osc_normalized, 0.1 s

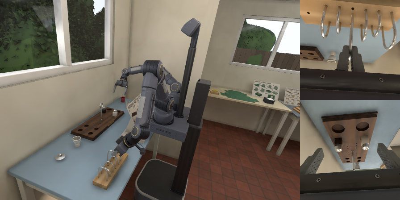R 608 -93 184, -5 57 -82, -100 -8 0, 107. L 193 593 130, 61 5 -79, -8 100 0, 5. Base. Camera -175 1153 721, 31 -87 -37, -92 -38 11

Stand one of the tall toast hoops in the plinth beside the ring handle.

[0.000, 0.000, 0.000, 0.000, 0.000, 0.000, -0.95, 0.003, 0.000, 0.031, 0.000, 0.000, 0.000, 1.00, 0.000, 0.000, 0.000]
